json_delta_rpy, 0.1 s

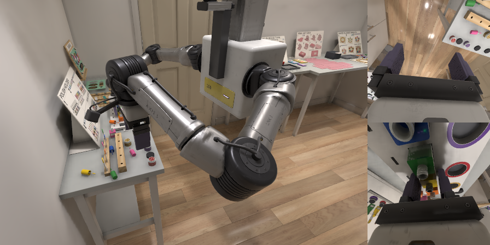R 444 -442 40, 4 26 -97, -99 15 0, 37. L 494 165 285, 0 0 -100, 0 -100 0, 94. Base. Camera 589 615 601, -40 -74 -53, -88 47 0

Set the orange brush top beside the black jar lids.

{"right": {"position": {"x": 0.0, "y": 0.0, "z": 4.9}, "grip": 0.47}}
